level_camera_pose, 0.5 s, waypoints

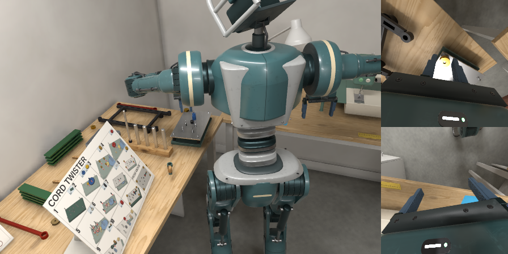R 508 758 1192, 0 100 0, -100 0 -3, 110. L -80 806 1391, 1 100 0, 100 -1 4, 36. Base. Camera 869, -4 55 83, 100 7 0
R627689548500600500400500497110 L480702598501600500600499504036 B500500500

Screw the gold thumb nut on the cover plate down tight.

L480702598501600500580499560036
